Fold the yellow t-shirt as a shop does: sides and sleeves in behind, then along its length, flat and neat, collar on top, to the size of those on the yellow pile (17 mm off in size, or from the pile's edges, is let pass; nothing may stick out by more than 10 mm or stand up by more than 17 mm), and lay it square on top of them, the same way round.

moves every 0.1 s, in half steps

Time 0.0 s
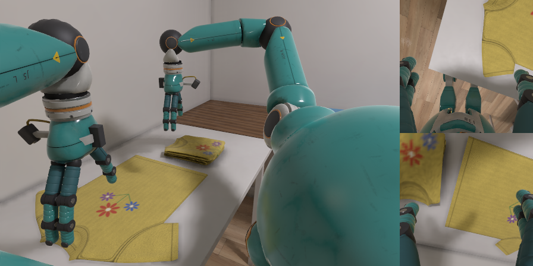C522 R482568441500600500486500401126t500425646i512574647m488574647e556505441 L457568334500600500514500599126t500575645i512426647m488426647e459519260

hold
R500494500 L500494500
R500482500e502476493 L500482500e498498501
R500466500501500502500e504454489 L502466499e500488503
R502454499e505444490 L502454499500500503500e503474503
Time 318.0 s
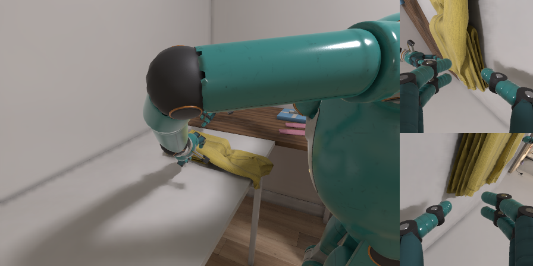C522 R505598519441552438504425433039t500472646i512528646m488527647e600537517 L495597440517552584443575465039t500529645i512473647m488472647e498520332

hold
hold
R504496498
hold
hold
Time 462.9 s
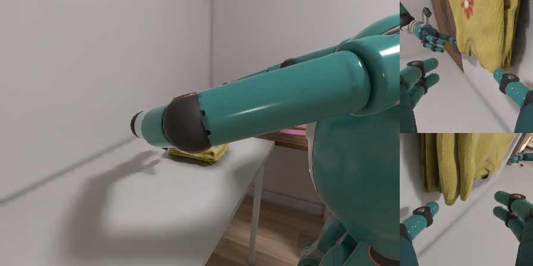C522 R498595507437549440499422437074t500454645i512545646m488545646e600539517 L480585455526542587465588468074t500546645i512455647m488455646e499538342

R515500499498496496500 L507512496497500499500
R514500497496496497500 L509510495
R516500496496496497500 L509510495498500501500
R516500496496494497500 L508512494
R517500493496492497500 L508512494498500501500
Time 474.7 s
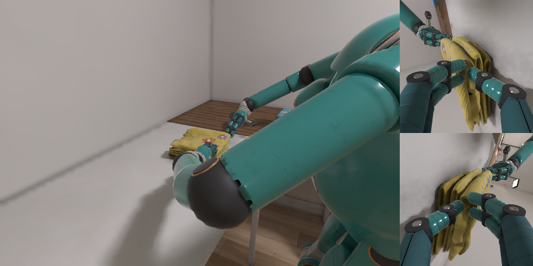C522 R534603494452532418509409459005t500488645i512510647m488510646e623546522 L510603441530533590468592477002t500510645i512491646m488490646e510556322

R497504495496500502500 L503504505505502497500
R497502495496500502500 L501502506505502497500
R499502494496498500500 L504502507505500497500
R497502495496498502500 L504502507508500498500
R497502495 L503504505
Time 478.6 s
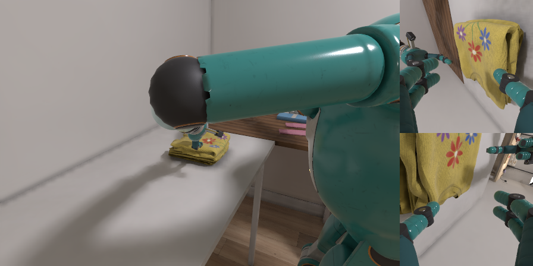C522 R509581496450547427502417444073t500454646i512545647m488545647e607530523 L506583448522549584461584462074t500546646i512455647m488455647e497524331

R486502490
R478500484
R476500481
R477504482
R477504482
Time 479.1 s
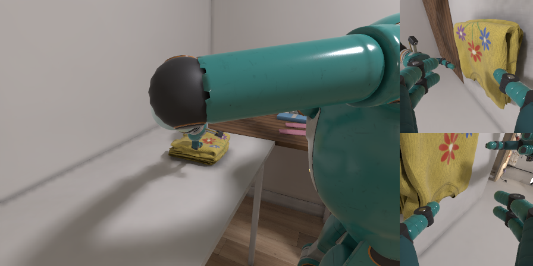C522 R505581493450547427502417444073t500454646i512545647m488545647e603531521 L506583448522549584461584462074t500546646i512455647m488455647e497524331

R476504483
R477504487
R484508490
R487510493
R491518496
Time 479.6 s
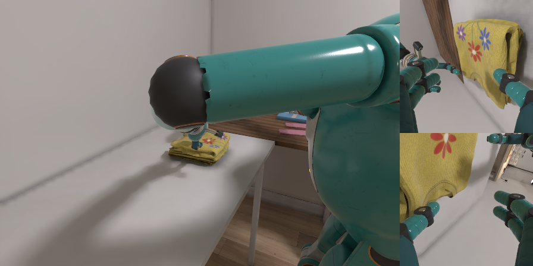C522 R499583489450547427502417444073t500454646i512545647m488545647e598533518 L506583448522549584461584462074t500546646i512455647m488455647e497524331

R494524497
R498526501
R501522506
R505518509
R506514511
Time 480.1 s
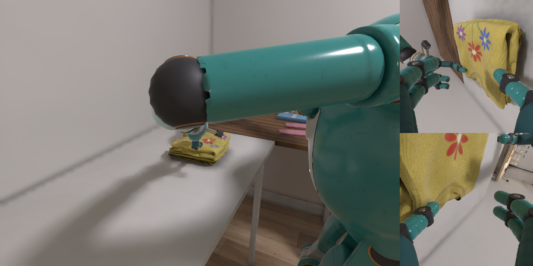C522 R499589490450547427502417444073t500454646i512545647m488545647e596536516 L506583448522549584461584462074t500546646i512455647m488455647e497524331

R505510509
hold
hold
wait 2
R499502503
hold
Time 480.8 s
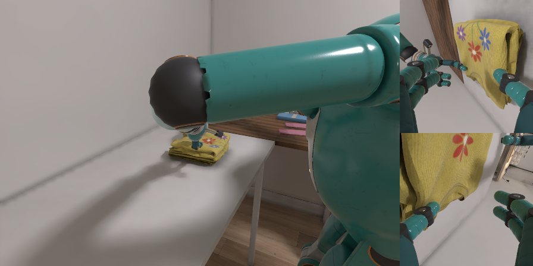C522 R499590491450547427502417444073t500454646i512545647m488545647e596537516 L506583448522549584461584462074t500546646i512455647m488455647e497524331

R502504504
R503504505
R502504504
R501502502
R501502502
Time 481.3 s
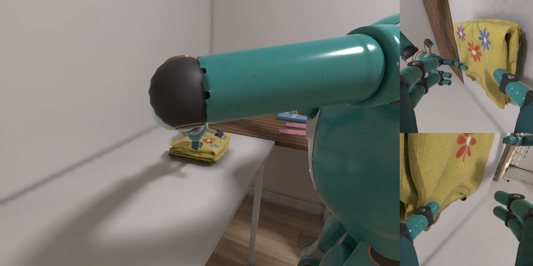C522 R499591492450547427502417444073t500454646i512545647m488545647e596538516 L506583448522549584461584462074t500546646i512455647m488455647e497524331

hold
hold
R500490500
R500480500t500499500
R503474501
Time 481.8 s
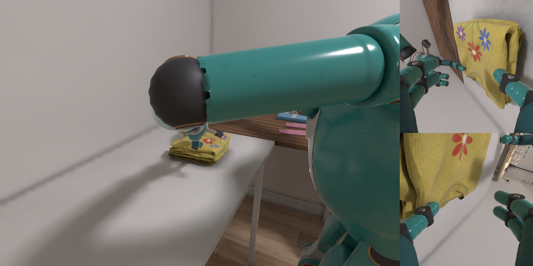C522 R500589492450547427502417444074t500454646i512545647m488545647e596536516 L506583448522549584461584462074t500546646i512455647m488455647e497524331

R506476499
R510478497
R512482496
R517486493
R524490490
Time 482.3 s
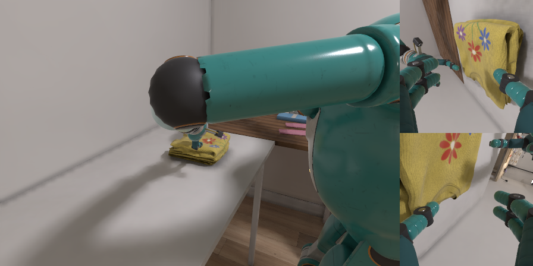C522 R502584491450548427502417444074t500454646i512545647m488545647e601533520 L506583448522549584461584462074t500546646i512455647m488455647e498524331

R528492485501500502500
R530494484
R529496487
R526498489
R516500492501498502500
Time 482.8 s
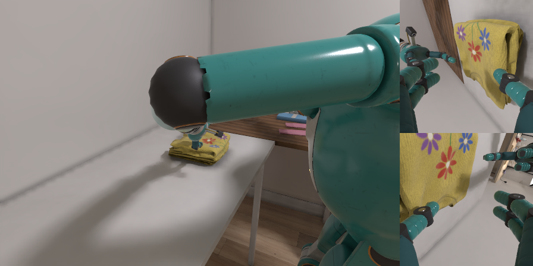C522 R510583487450548428503417444074t500454646i512545647m488545647e610530523 L506583448522549584461584462074t500546646i512455647m488455647e498524331

hold
R500500500500500500500
hold
R500500500
R497506499
R492512497
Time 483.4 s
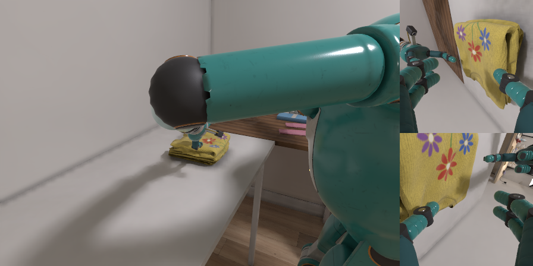C522 R510583487450548428503418444074t500454646i512545647m488545647e610530523 L506583448522549584461584462074t500546646i512455647m488455647e497524331

R490516498
R490518498
R494518501
R497518499
R501518502
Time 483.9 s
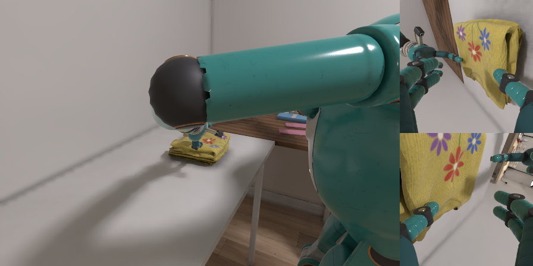C522 R508588487450547428503417444074t500454646i512545647m488545647e607534522 L506583448522549584461584462074t500546646i512455647m488455647e497524331

R503518505
R505514509
R505512509
hold
R500502500
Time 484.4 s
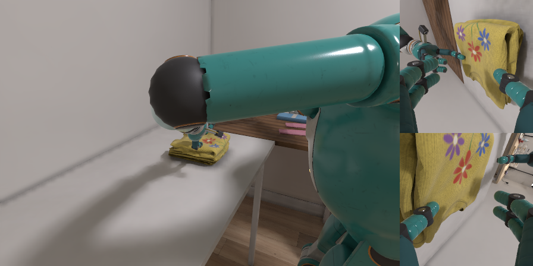C522 R509591489450547428503418444074t500454646i512545647m488545647e608536521 L506583448522549584461584462074t500546646i512455647m488455647e497524331

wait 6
R500498500
hold
hold
hold
R502492499
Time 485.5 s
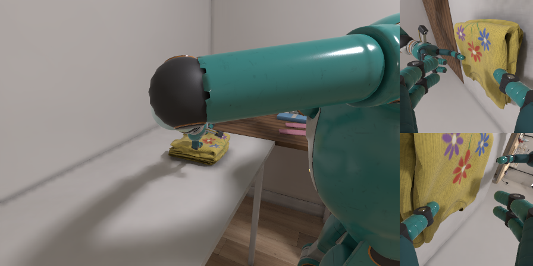C522 R509591488450548428503418444074t500454646i512545647m488545647e607536521 L506583448522549584461584462074t500546646i512455647m488455647e497524331

R503484501
R503480501
R505480497
R509484495
R511488494
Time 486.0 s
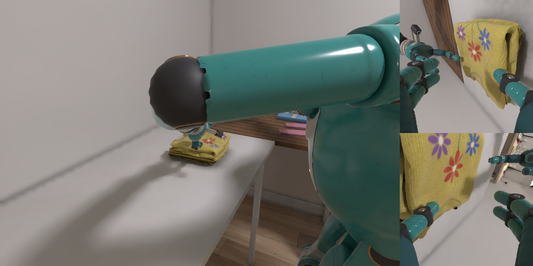C522 R511586488450548428503418443074t500454646i512545647m488545647e610532523 L506583448522549584461584462074t500546646i512455647m488455647e498524331

R516494492
R522498486
R527498482501500502500
R529498478
R527496482
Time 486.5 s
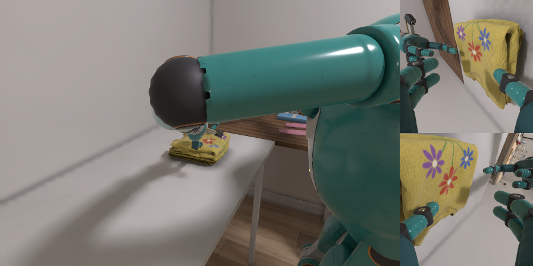C522 R517585483449548428504418443074t500454646i512545647m488545647e616530525 L506583448522549584461584462074t500546646i512455647m488455647e498524331

R525498487499500503500
R519502493
R512508496
R508514498
R506522499
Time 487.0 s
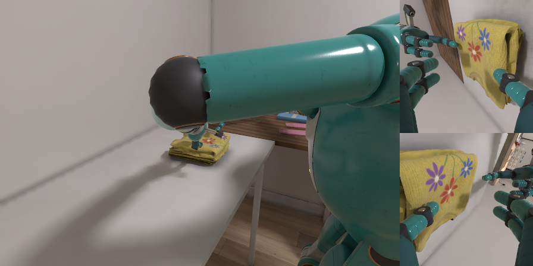C522 R521587482449547428505418443074t500454646i512545647m488545647e620531526 L506583448522549584461584462074t500546646i512455647m488455647e498524331

R503524501
R502520504
hold
R500504500
hold
hold
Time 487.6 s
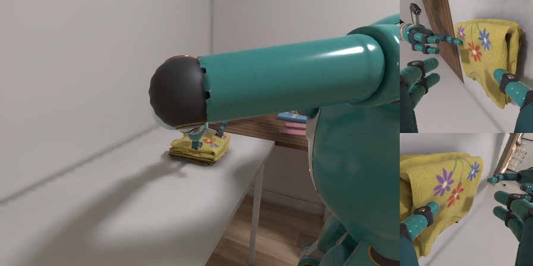C522 R521591482449547428505418443074t500454646i512545647m488545647e620533525 L506583448522549584461584462074t500546646i512455647m488455647e497524331

R500492500502500499500 L498498501496498502500t500501500i500499500m500499500
R501482502 L495496503492498502500t500502500i500498500m500498500
R501476502502500499500 L493492504488500504500
R499476503504500498500 L492492502487500505500t500502500i500497500m500497500
R496476502504502498500 L490490503487498505500i500498500
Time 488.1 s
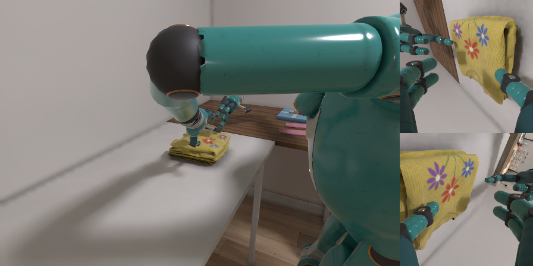C522 R521585483449549429504419441074t500454646i512545647m488545647e620529526 L504582449520556580459579455078t500548646i512453647m488453647e497515335

R496478502505502497500 L491490505484498504500t500503500i500497500m500497500
R495480503507502496500 L489490506482498505500t500502500
R494480505507504496500t500499500i500502500m500501500 L487488505483498507500t500503500i500497500m500497500
R494482505508504494500 L486490503482498505500
R492480506511506492500t500497500i500503500m500503500 L486488503480498506500t500503500i500497500m500497500
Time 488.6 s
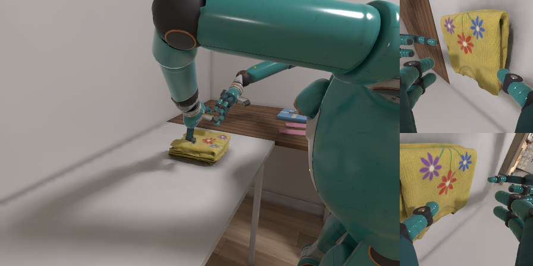C522 R520580484449556434498423436076t500453646i512546647m488545647e620522527 L501579449516569571457569442084t500551646i512450647m488450647e498499345

R490478507515508490500 L487488505481498507500
R490480507516508487500t500496500i500503500m500504500 L487488505481498507500t500503500i500497500m500497500
R489484508515508485500e474446493 L488490502480500506500
R486486507517508485500t500496500i500504500m500504500e470444491 L486490503480500506500t500503500i500497500m500497500
R486486507519508484500e468448487 L487490505483498507500
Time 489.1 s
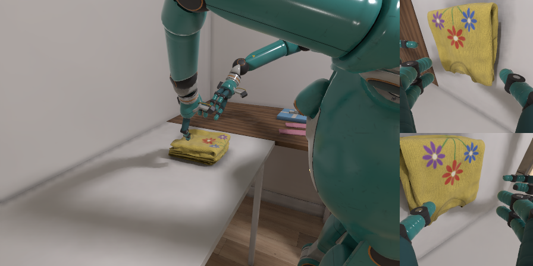C522 R517576486453571448484435426085t500448646i512550647m488550647e614509526 L497577450510581558453555431091t500555646i512446647m488447647e502486356

R486488507520508483500t500497500i500504500m500504500e468452485 L489490506483498507500t500503500i500497500m500497500
R483488511522508482500t500497500i500504500m500504500 L489488506483498507500
R485494510520508483500t500497500 L488492504483500507500t500503500i500497500m500497500
R484492508520508483500t500496500i500504500m500504500 L489490506485500506500t500502500
R487494509519508484500 L491492505487498505500i500498500m500498500
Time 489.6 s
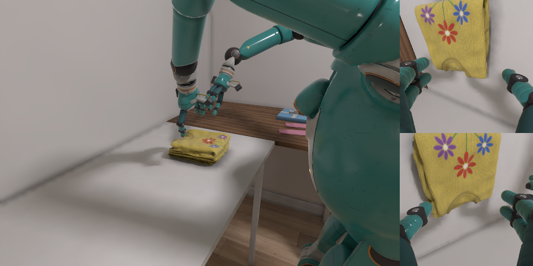C522 R513574489462586465469453417094t500444646i512555647m488555647e605497521 L494574451505589545451542423098t500558646i512443647m488443647e508479366

R487496509517508485500t500496500i500504500m500504500 L493494504488498504500e510492520
R489498506515506485500i500503499 L495492503491500505500
Ri500502499 L496496502495500503500
R498498501504500498500
hold
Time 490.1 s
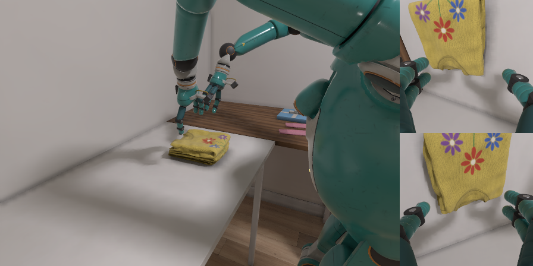C522 R511574491468591474463463415100t500441646i512558647m488558647e598493517 L493573452503591540451536421099t500558646i512443647m488443647e510477369

hold
R504504503497500504500t500501499i500499500m500499499 L504504498504500498500
R508506507494498505500m500501499 L505506497510500497500t500499500i500501500m500501500
R511508508490496507500t500505500i500497500m500498500 L507510496513502495500t500495500i500502500
R511508508489496510500t500502500m500498500 L509510495513502495500t500498500
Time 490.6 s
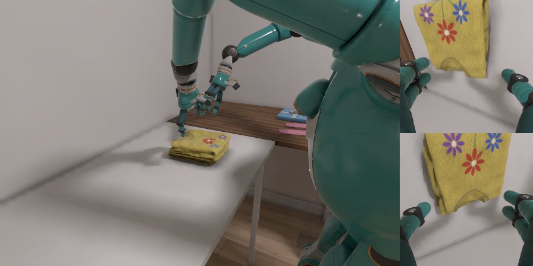C522 R513575492466589470465458416098t500442645i512557646m488558646e602495519 L494574451505589546451542423097t500557646i512443647m488443647e508479366

R512512510488496511500t500503501i500497501m500496501 L509512495515502494500t500497500
R513512511488496511500t500501500i500498500m500497500 L509512495518500495500t500493500i500505500m500505500
R513514511488494511500t500503500i500496500m500497500 L508516494518500495500t500501500i500501500m500499500
R512516510487494514500t500501500i500498500 L509516495518502495500t500495500i500505500m500505500
R512518510487494514500t500502500i500497500m500497500 L509518495517502493500t500501500i500501500m500502500
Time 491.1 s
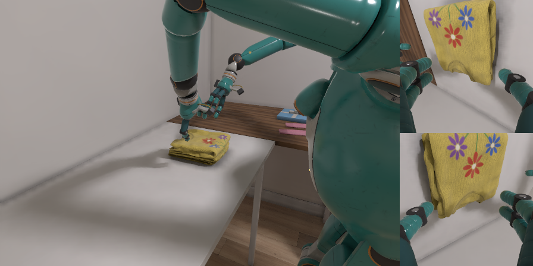C522 R516578494458581459474446420090t500446646i512553647m488553647e610503524 L497578450509581558453555431091t500553646i512446647m488445647e503486357

R514518509486494512500t500508500i500494500m500493500 L510518497517502493500t500498500i500503500
R513518507486494512500t500501500i500499500m500499500 L510520497518502495500t500490500i500509500m500508500
R512520505486494512500t500505500i500495500m500495500 L508522498518502495500t500500499i500500499m500499500
R511520503486494512500t500499500i500501500m500501500 L506520499517502493500t500496500i500504500m500504500
R510522502486494512500t500501500i500497500m500497500 L504520498517500493500t500503500i500499500
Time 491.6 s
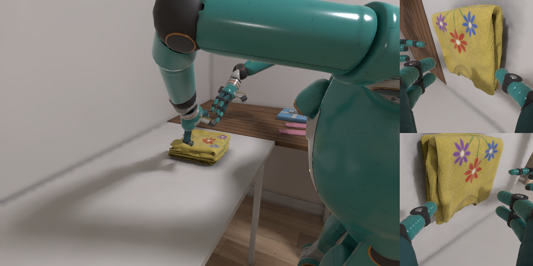C522 R519583495452568445486433427081t500450646i512549647m488549647e616513526 L499584450515569571456569443081t500548646i512451647m488450647e498500348

R507522501488494511500i500499500m500499500 L504520498515500494500i500504500
R507522501487494509500t500502500i500497500m500496500 L502520499515502494500t500495500i500508500m500506500
R507520501487494509500i500499500m500499500 L502520499514502497500t500499500i500501500m500500499
R507522501489494508500t500503500i500497500m500497500 L504522498513500495500t500494500i500503500m500504500
R507518501490496507500i500499500m500499500 L504518500512500496500t500501500i500498500m500500499
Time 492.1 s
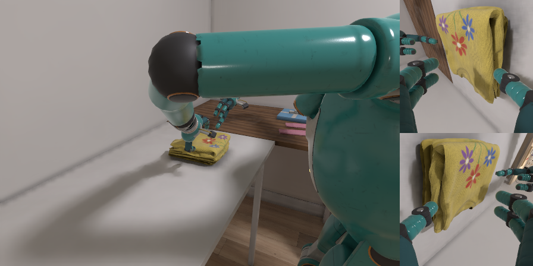C522 R521588495450558436496425434078t500452646i512547647m488546647e619524527 L500588450518559579458577452075t500546646i512456647m488454647e496516339

R507518501490496507500t500502500i500497500m500497500 L502518499510502497500t500500499m500501500
R505516502492496506500i500499500m500499500 L501516502510502497500t500499500i500502500m500503500
R504514498494496505500t500502500i500497500m500497500 L501514502507500496500t500500499i500499500m500501500
R501508497t500501500i500501500m500501500 L501508502
R502504499498500501500i500501500 Lt500501500i500499500m500499500
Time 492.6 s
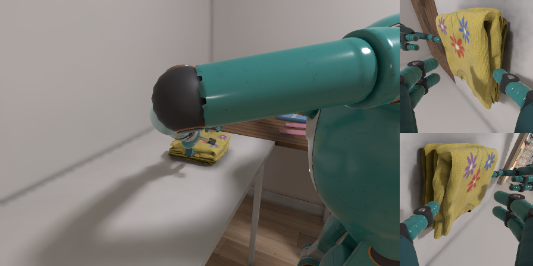C522 R522592495449551431502421439073t500454646i512544647m488544647e619530526 L500592450520553582460581457073t500546645i512455647m488456647e497527336

Ri500501500m500501500
hold
hold
R498498496 L503500501
R496498493 L505500504
R495496491 L506500508
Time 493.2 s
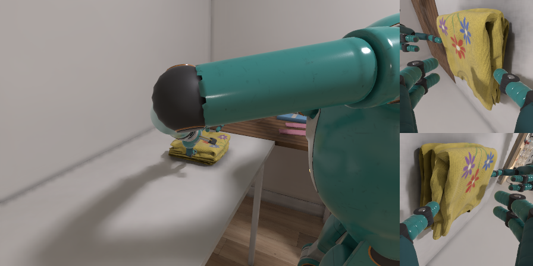C522 R522592494449551431502420440074t500454646i512545647m488545647e619530526 L501592450520553582460581457074t500546645i512455647m488455647e497527336

R494498489 L507500510
R494498489 L506500508
R494500489 L504502507
R494502489 L504504507
R495506491 L504508507
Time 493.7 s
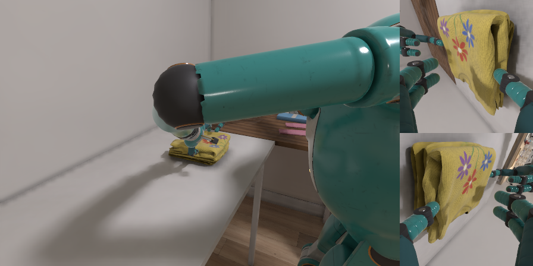C522 R520592491449551431502420439074t500454646i512545647m488545647e618530526 L503592453520553582460581457074t500546645i512455647m488455647e497527339

R496512493 L504510507
R498516492 L504512507
R497512490 L504510507
R495508491 L504506507
R494506489 L505504509
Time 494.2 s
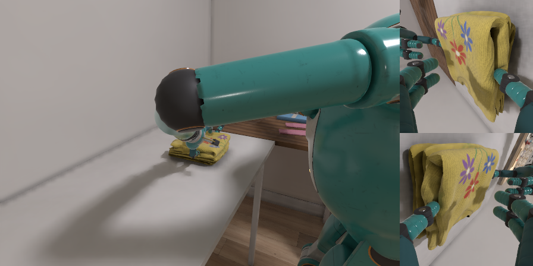C522 R519595489449551431502420439074t500454646i512545647m488545647e617532525 L504595455520553582460581457074t500546645i512455647m488455647e497529341

R494506488t500499500 L506504511
R494504488 L506502511
R494502488 L505502509
R494500489 L505502509
R495500491 L505502506
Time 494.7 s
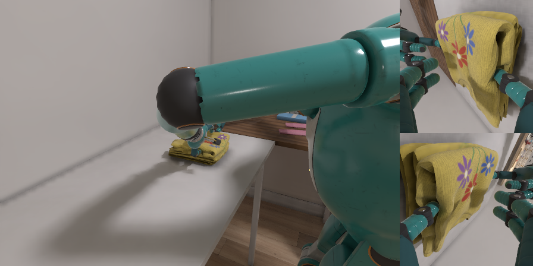C522 R518595486449551431502420439074t500454646i512545647m488545647e615533524 L505595457520553582460581457073t500546645i512455647m488455647e497529343

L505500504
hold
Rt500499499
Lt500501500
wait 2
R498502496 L501500502
R497504495t500500501 Lt500501500
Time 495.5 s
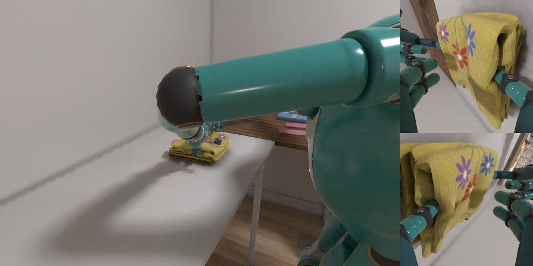C522 R518595486449551431502420439074t500454645i512545647m488545647e615533524 L505595458520553582460581457073t500546645i512455647m488455647e497528344

R495504491 L502502504
R494504489 L503502505
R496504488 L503502505
R498504492t500498500 L500502504
Lt500502500
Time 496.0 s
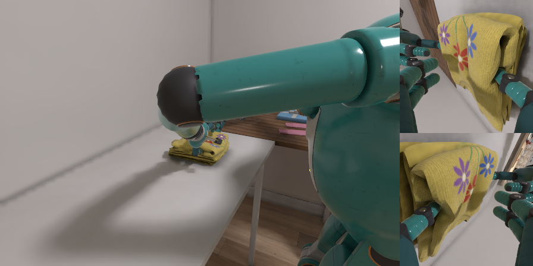C522 R517596484449552431502421439072t500456646i512545647m488545647e614533524 L506595459520554582460581457073t500545645i512455647m488455647e497528345

Rt500497500
hold
Rt500496500 L501502502
L501500502
R499498498497498499500 L498496501504500500500
R500494500496498500500t500496500 L496494497t500502501
R502490504495498503500 L495492496505502497500
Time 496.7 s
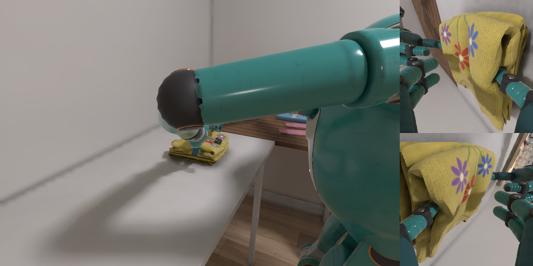C522 R517595483449550430503420440075t500453645i512545647m488545647e614533524 L506595458520552583460582459075t500547646i512455647m488455647e497529344

R505488509495498503500 L495490496
R507490514t500500501 L495494491504500498500t500499500
R507492519496500502500t500502500 L494492488
R508496523 L491498482502502499500
R509498527 L488498481502502499500
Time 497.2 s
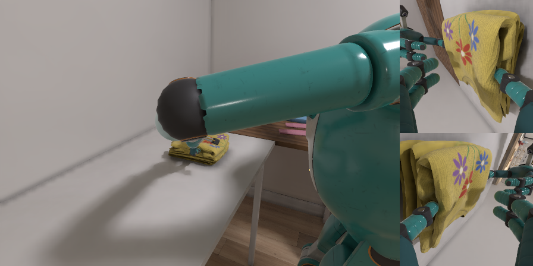C522 R519593488449547428505418443075t500453646i512545647m488545647e616534524 L504593455522549584461583461075t500547646i512455647m488455647e498532339

R511498526 L488498481
R510498524 L491498482
R506498520 L489498488
R499500519 L486500491
R494500519 L484502495
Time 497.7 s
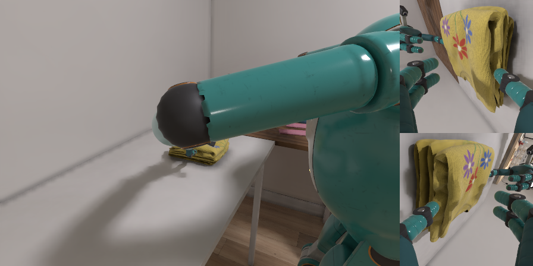C522 R520592494449547428504418443074t500454645i512545647m488545647e617533525 L501592452522549584461584462075t500547646i512455647m488455647e498533335

R490498519499500498500 L483502498
R487496518501500497500 L482500500497500499500
R484496517 L480500501
R481498515502500499500 L481500503497498499500
R480500513503502496500 L483502502497498499500
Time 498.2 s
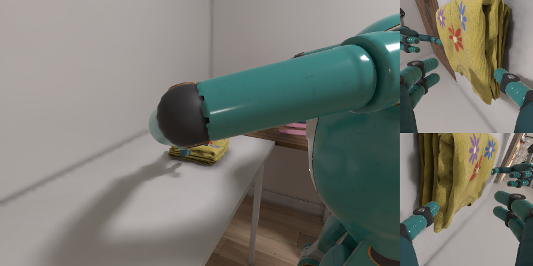C522 R516591499450549429503419442074t500454645i512545647m488545647e613534524 L495593452522551583461583460075t500547646i512455647m488455647e498533336

R483500511 L484498504
R484500508 L484498504498500501500
hold
hold
R500500500
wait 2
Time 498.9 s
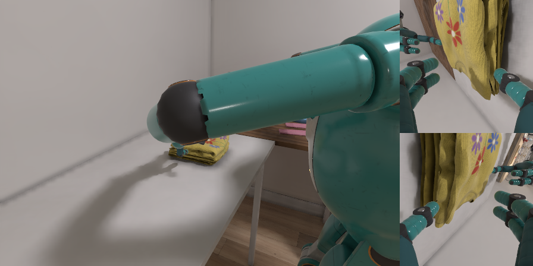C522 R513591500450550429502419441074t500454645i512545647m488545647e609534523 L493592452522552583461582459075t500547646i512455647m488455647e498532338

R495500503502500499500 L496500502
R489500506501500497500 L492500502
R486498507 L488500504499500498500
R483498507 L488502504
R481498507501500497500 L487500505
